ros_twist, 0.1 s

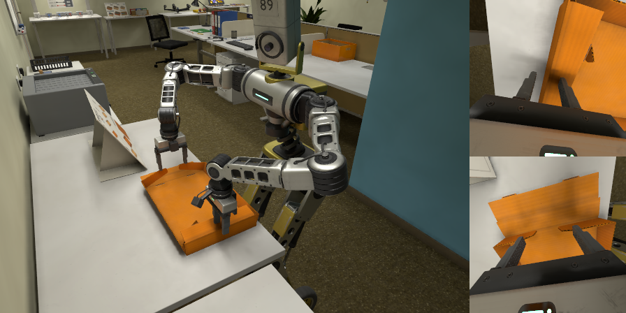R 393 -199 71, 0 0 -100, -100 0 0, 94. L 397 207 63, 1 -1 -100, -1 -100 1, 45. Base. Camera 741 861 727, -45 -74 -50, -86 52 0

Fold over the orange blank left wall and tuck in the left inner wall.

right_twist: {linear: {x: 0.003, y: 0.004, z: -0.088}, angular: {x: 0.00, y: 0.00, z: 0.00}}
right_gripper: {position: 0.097}
left_twist: {linear: {x: 0.002, y: 0.001, z: -0.007}, angular: {x: -0.02, y: -0.01, z: 0.00}}
left_gripper: {position: 0.045}
cmd_vel: {linear: {x: 0.000, y: 0.000}, angular: {z: 0.00}}
